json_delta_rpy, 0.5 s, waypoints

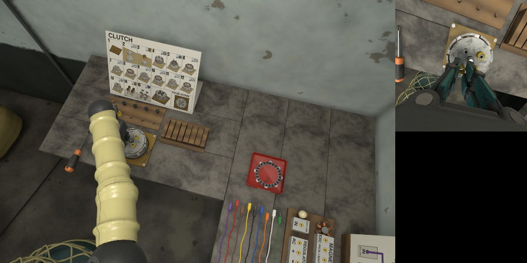R 766 -144 127, 0 0 -100, 17 -99 0, 14. Base. Camera 543 -580 1071, 37 17 -91, 41 -91 0

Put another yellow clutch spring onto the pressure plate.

{"arm": {"position": {"x": 0.5, "y": -0.6, "z": -7.8}, "grip": 0.00}, "base": {"forward": 0.1, "left": 0.0, "turn_left": 0.0}}
